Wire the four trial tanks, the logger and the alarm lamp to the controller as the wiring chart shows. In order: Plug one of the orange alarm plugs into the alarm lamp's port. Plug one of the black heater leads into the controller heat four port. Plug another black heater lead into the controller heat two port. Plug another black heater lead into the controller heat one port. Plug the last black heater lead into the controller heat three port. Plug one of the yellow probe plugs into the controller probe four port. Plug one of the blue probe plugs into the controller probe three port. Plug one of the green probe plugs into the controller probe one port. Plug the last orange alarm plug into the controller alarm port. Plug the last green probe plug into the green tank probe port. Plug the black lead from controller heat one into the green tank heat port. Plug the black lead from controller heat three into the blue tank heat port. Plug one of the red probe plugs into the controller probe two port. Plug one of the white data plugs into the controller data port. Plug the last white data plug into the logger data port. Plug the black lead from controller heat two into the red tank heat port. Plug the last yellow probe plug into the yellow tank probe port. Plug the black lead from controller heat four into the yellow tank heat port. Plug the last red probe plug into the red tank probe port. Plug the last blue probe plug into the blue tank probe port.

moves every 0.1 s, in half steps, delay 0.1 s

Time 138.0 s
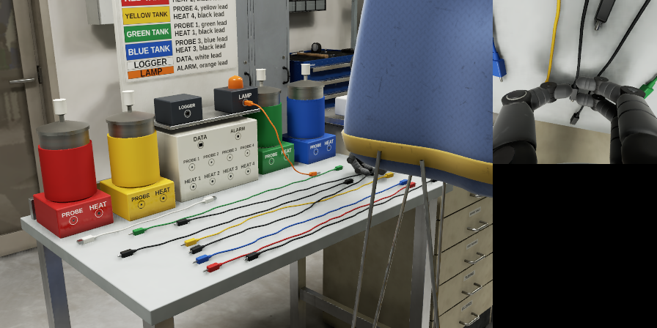C517 R598642692512599512420502560005t500484658i515512660m485513660e668489653

R498490496
R498486496
R500484496
R500480494t500505498i500497499m500496499
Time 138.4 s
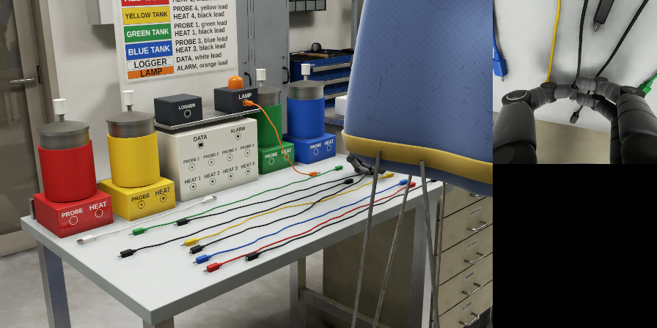C517 R598641692512599512420502560005t500484658i515512660m485513660e669489653

R498478494
R498476494t500505497i500496498m500495498
R498476496
R498478496t500506497i500495498m500493497
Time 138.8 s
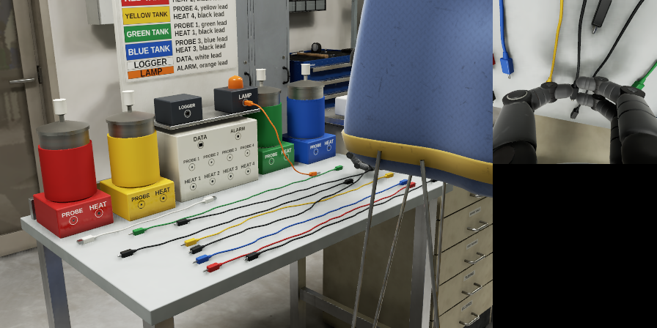C517 R598637692512599512420502560005t500485658i515512660m485513661e670488652

R498482496
R498486498t500507496i500494497m500492496
R500490498
Rt500509495i500493496m500491495
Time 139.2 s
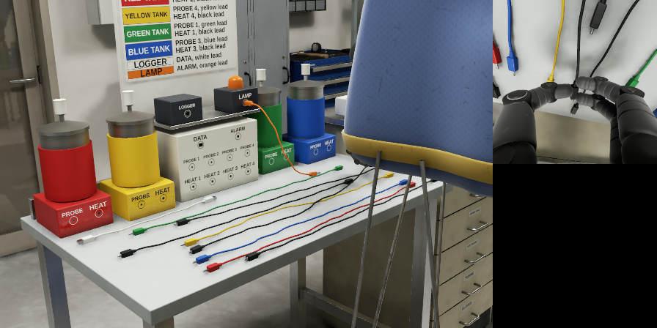C517 R597634692511599512420502560004t500485659i515511660m485513661e672487652

hold
hold
R496480490500498498500t500510495i500492496m500490495
R490460484500494498500t500511494i500492495
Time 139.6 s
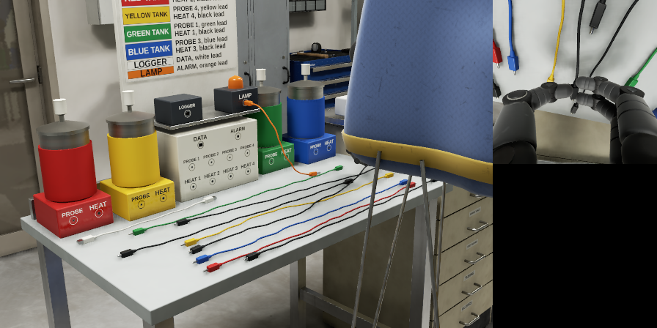C517 R597634692512599512420502560004t500485659i515511660m485513661e672487652

R480438478500490496500
R473424473500488496500t500510495
R465416467500486494500t500509495i500492496
R461418463500484494500m500491495
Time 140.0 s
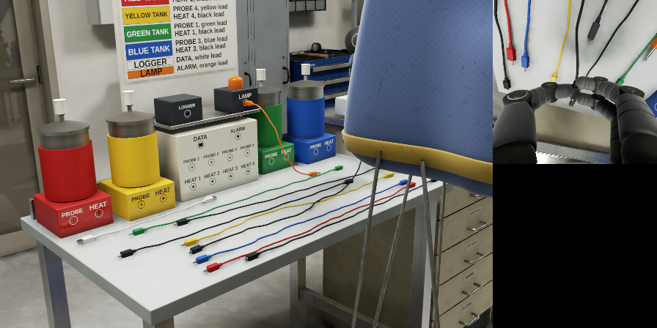C517 R594622688513598513416504555004t500485659i515511661m485513661e673485651

R457432461500484494500i500493496
R455452461500484492500
R451474457500478490500
R447492453500472490500t500508495e434492525
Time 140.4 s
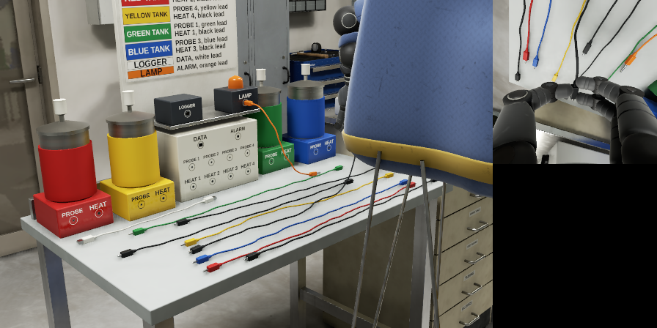C517 R585608680515598515411507544004t500485659i515511661m485513661e669482653

R443500449502470490500
R439498447502470490500e415486528
R437498443500470488500
R435492443500468490500e404480522
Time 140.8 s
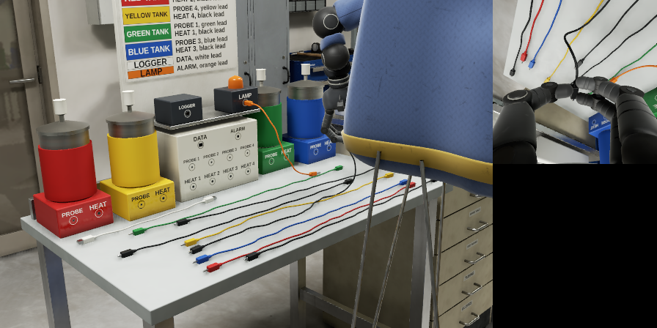C517 R573608670518596520404513524004t500485659i515511661m485513661e654480659

R435494441500468490500e392468520
R433496439500468490500e386466514
R431498441500468490500
R433498445500470490500e388480504
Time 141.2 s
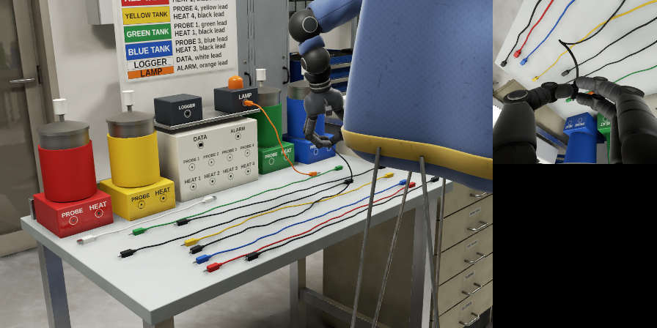C517 R558607658520595525402521501004t500485659i515511661m485513661e630473663

R435494451500470490500e380464498
R439498455500468490500
R443500459500468490500
R443504465500470490500e412502490
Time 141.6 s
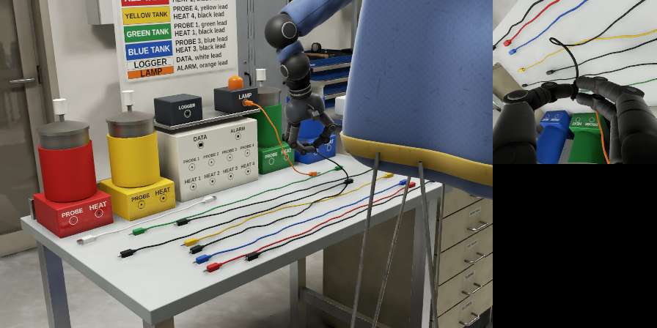C517 R544608648521593530407528478004t500485659i515511661m485513661e605468663

R434514479502470490500
R422526496502470492500
R412536508500468492500
R408540516500468492500e418526480
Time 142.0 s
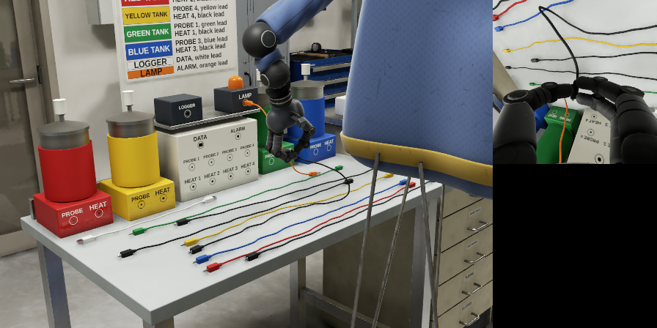C517 R530611644521591535417535458004t500485659i515511661m485513661e584470660

R416542526502470492500
R429542531502472492500
R449540537502478496500
R465534539502488500500
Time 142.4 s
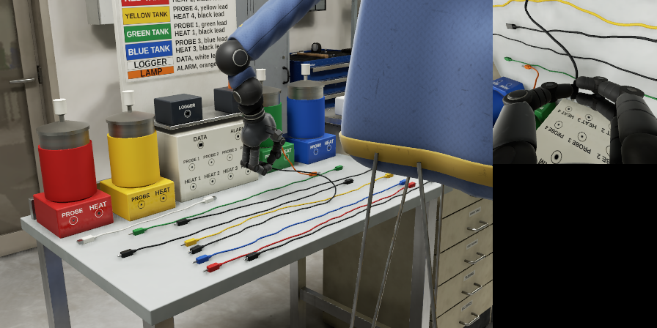C517 R511621650519590540431541440004t500485659i515511661m485513661e567476655

R477530542
R481530544500498502500
R487526544e512532504
R495520544
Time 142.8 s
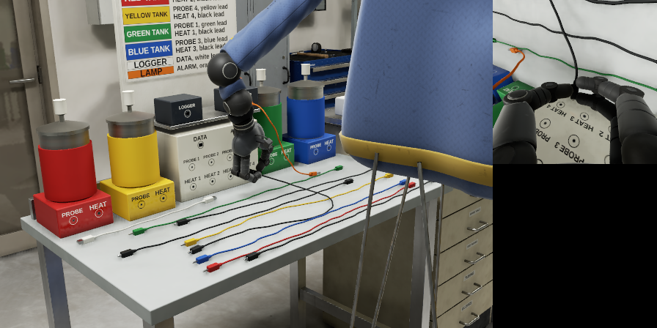C517 R505629659518590541435542437004t500485659i515511661m485513661e565481654

R503514538
R507506530
R508502524
R510500520
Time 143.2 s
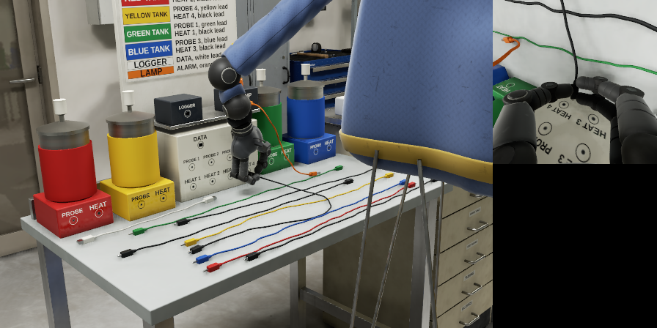C517 R504633668518590541435542437004t500485659i515511661m485513661e567485655

R510498514
R508496506
R504496500
R502496498
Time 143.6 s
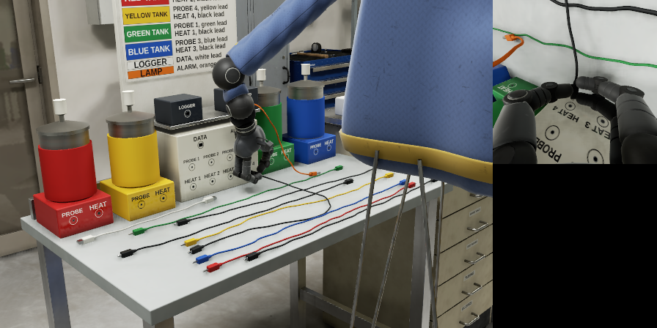C517 R506634671517590541435541437004t500485659i515511661m485513661e570485656

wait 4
R502496498
hold
hold
R500496498
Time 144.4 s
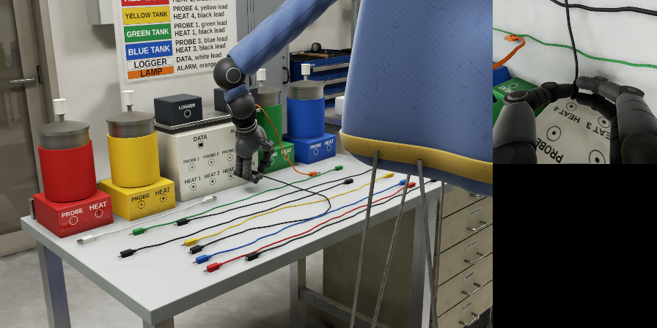C517 R506633672517590541435541437004t500485659i515511661m485513661e571485656

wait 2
R498496500
R498496502
R496496504
R494496504
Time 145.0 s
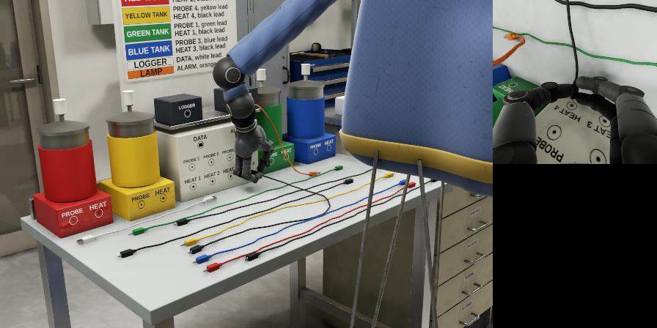C517 R506633672517590541435541437004t500485659i515511661m485513661e571485656

R494496504502502500500
R494496504
R494496504
R494496504
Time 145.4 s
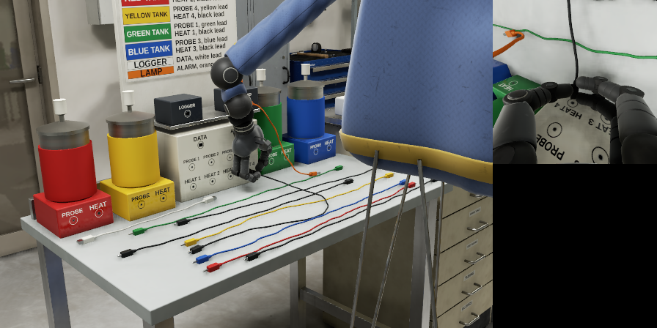C517 R505633674518589541434542437004t500485659i515511661m485513661e569485656

R496496504
R496496504
R498496504
R498498502e494500498
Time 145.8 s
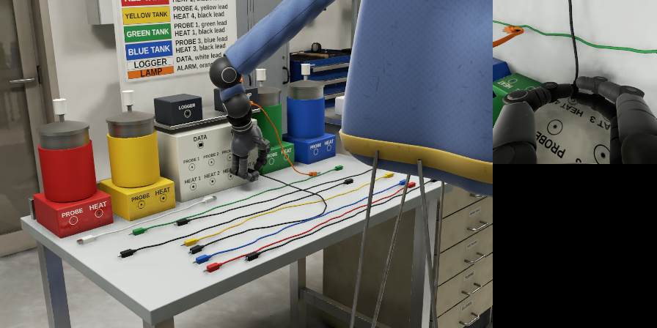C517 R504633676518589541434542437004t500485659i515511661m485513661e569485656

R498498500
hold
hold
hold
hold
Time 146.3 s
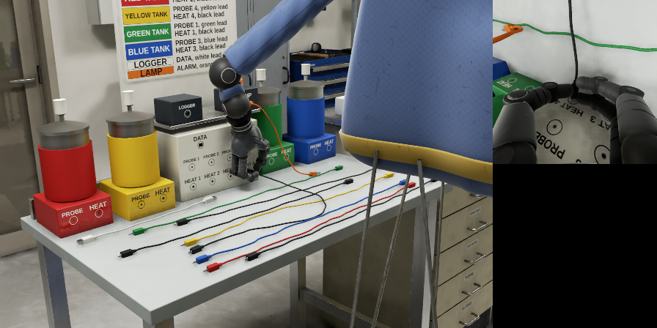C517 R503633676518589541434542437004t500486659i515511661m485513661e568485655

Rt500512493i500491495m500488494
Rt500514491i500488493m500486492
R498496500t500515491
Rm500485492
R498496500
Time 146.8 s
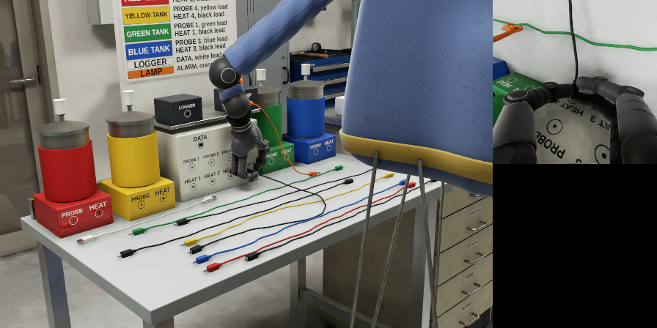C517 R503633676518589541434542437004t500486659i515511661m485513662e568485655

R496496502
R496496504
R494496504
R494496506
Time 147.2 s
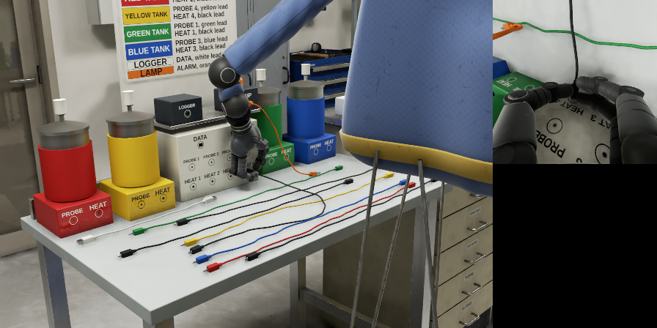C517 R503633677518589541434542437004t500486659i515511661m485513662e568485655

R492496506
R492496508
R494496506
hold
